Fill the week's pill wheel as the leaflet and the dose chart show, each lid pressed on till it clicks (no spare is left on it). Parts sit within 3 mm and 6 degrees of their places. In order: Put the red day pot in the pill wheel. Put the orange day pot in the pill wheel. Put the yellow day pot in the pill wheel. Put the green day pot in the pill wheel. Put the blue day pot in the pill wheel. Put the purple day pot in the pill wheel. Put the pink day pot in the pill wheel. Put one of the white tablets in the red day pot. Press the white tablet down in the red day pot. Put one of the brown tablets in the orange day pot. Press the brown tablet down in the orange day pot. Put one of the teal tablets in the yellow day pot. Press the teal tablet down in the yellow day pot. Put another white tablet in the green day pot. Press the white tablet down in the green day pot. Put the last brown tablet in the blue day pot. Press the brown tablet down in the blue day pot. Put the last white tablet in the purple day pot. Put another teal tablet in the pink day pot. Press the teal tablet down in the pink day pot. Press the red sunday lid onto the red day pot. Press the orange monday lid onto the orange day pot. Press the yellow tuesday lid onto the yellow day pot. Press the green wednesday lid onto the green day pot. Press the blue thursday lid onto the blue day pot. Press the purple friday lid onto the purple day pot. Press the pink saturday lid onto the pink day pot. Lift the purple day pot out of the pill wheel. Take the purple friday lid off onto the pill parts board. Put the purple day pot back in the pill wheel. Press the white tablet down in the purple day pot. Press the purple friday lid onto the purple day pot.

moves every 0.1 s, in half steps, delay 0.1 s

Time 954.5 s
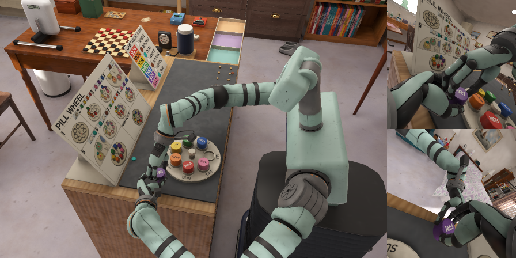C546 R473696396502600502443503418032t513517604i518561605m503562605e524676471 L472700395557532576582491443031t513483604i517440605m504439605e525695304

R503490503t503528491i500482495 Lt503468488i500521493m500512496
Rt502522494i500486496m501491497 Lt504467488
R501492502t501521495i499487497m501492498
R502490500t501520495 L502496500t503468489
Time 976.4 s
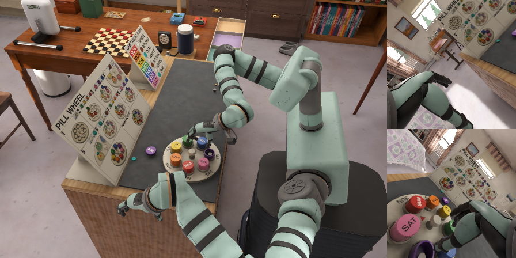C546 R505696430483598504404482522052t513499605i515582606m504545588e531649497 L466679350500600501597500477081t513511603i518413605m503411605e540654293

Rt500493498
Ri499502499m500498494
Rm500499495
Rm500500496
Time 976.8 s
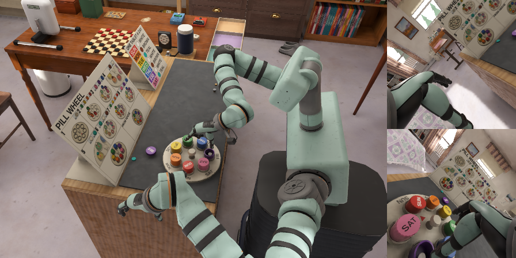C546 R505696430483598504404482522060t513490603i513587605m505537566e531649497 L466679350500600501597500477081t513511603i518413605m503411605e540654293

Rt500502501i500499500
R504500501t500506502i500497501
R504504501t500516503i500489502m500500498
R503506503t500506501i500499500m500500499
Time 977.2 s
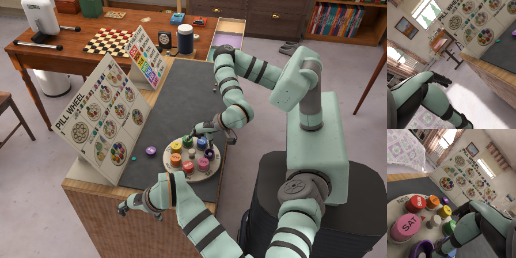C546 R505697430483598504404482522055t513492604i513583606m505537563e531649497 L466679350500600501597500477081t513511603i518413605m503411605e540654293

R501506502t500511502i500491502
R502506500t501524500i501477500m500500497
R504506501t500503500i500496500m500499500
R504506501t501512500i501488500m500500498
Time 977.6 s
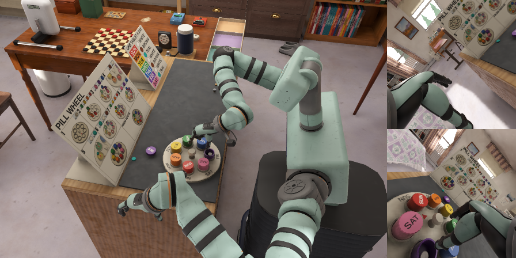C546 R505699430483598504404483522028t513511607i513566608m505537561e531651497 L466679350500600501597500477081t513511603i518413605m503411605e540654293

R502506500t501517497i501485496m500500497
R502510500t501518498i501485497m500500497
R503516503t500509499i500493498m500500497
R503520503t499472499i498531499m500500502e495528505
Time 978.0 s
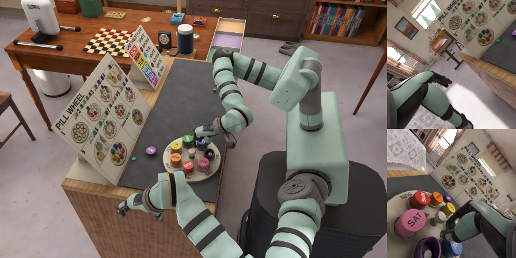C546 R505701430483598504404482522005t514526605i514550606m505537558e530652496 L466679350500600501597500477081t513511603i518413605m503411605e540654293

R502518500m500500502e493530502
R502510499
R505508497t500474498m500500503
R504506493t501470497m500500503
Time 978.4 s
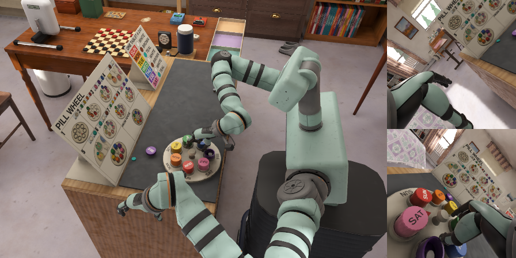C546 R504704430483598504404482522029t512517605i512580606m505537560e530656497 L465679350500600501597500477081t513511603i518413605m503411605e539654293

R504504491t502468496
R506498493t504467494
R505486497t504474493
R504476499t504481493
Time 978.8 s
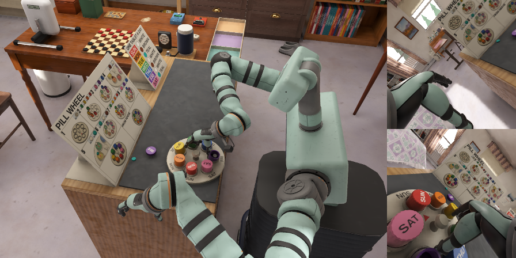C546 R504704429483598504404483522052t512494604i512580605m505537562e529656495 L466679350500600501597500477081t513511603i518413605m503411605e540654293

R504472499
R506478499t503490496
Rt503495497
Rt502499499
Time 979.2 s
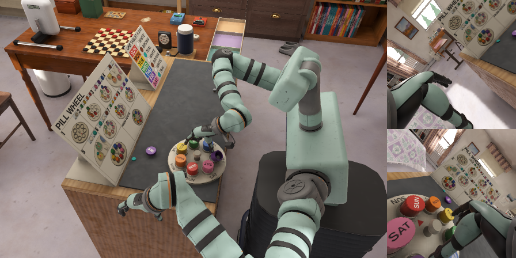C546 R504700429483598504404482522063t514484601i512581605m505537562e530652495 L466679350500600501597500477081t513511603i518413605m503411605e540654293

Rt501502500
Rt501504501
R502498500t501506501
Rt499508500
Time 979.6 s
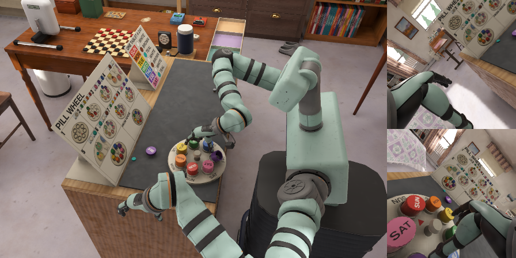C546 R504700429483598504404483522059t515487601i512582605m505537562e530652495 L466679350500600501597500477081t513511603i518413605m503411605e540654293

Rt498508502
Rt498507503
hold
hold
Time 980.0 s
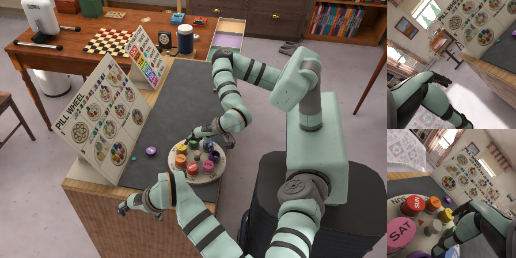C546 R504700429483598504404483522051t514496605i512582605m505537562e530652495 L466679350500600501597500477081t513511603i518413605m503411605e539654293

Rt499500499
hold
hold
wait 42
R504490501
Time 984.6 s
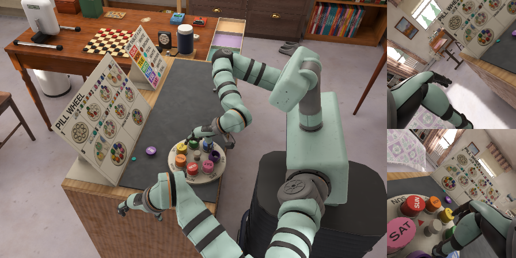C546 R504700429483598504404482522050t513497604i512582605m505537562e530652495 L466679350500600501597500477081t513511603i518413605m503411605e539654293

R504484501
R508480500500498500500
R515478498
R527478492500498500500
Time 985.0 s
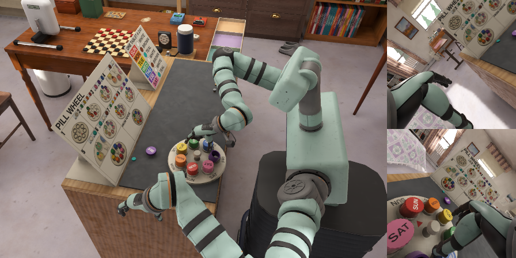C546 R505697428483598504404483521050t513497604i512582605m505537562e530650495 L466679350500600501597500477081t513511603i518413605m503411605e539654293

R538478489500496500500
R545480484500494500500e502480484
R549484483500494500500
R547494487500494500500
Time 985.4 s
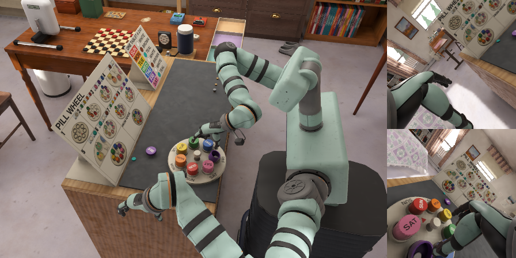C546 R512693426483598503403482519050t513497604i512582605m505537562e532644493 L466679350500600501597500477081t513511603i518413605m503411605e540654293

R540502489
R527504492500498498500
R517502496500498498500
R509500498
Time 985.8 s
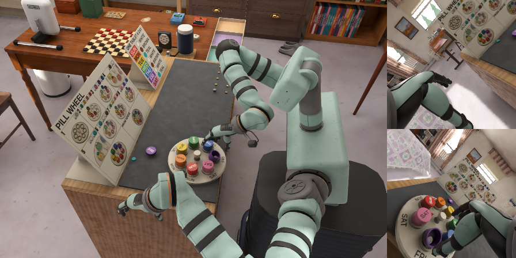C546 R520694423483598503403482516050t513497604i512582605m505537562e532639488 L466679350500600501597500477081t513511603i518413605m503411605e539654293

R504500501
hold
hold
hold
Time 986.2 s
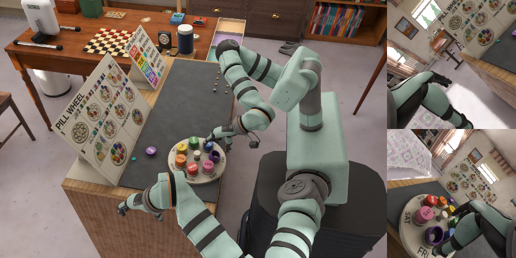C546 R521694423483599503403483515050t513497604i512582605m505537562e532639487 L466679350500600501597500477081t513511603i518413605m503411605e539654293

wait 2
Rt500499500i501502500m500500504
Rt500497500i503504500m499505521
Rt500494499i504506499m498526538
Rt500494499i505505499m498548537
Ri503503499m497542523
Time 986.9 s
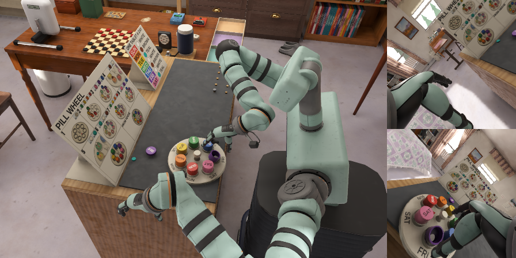C546 R521694423483599503403483515062t513493604i515586605m503547592e532639488 L466679350500600501597500477081t513511603i518413605m503411605e539654293

Rm501532506
Rm501515500
hold
hold
